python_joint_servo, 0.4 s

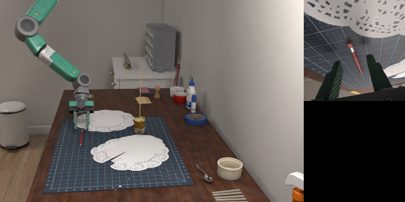R joints 49 56 -145 94 -11 -57 -66, 392 44 32, 64 -1 -77, 1 100 -1, 40. Torso joints 431. Camera 1899 132 663, -94 14 -32, 15 99 2
arm.servo_j([0.854, 0.971, -2.535, 1.634, -0.200, -0.997, -1.150])
arm.gripper.move(0.040)
torso.move(0.431)

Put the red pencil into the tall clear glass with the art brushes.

arm.servo_j([0.854, 0.960, -2.531, 1.618, -0.207, -0.988, -1.142])
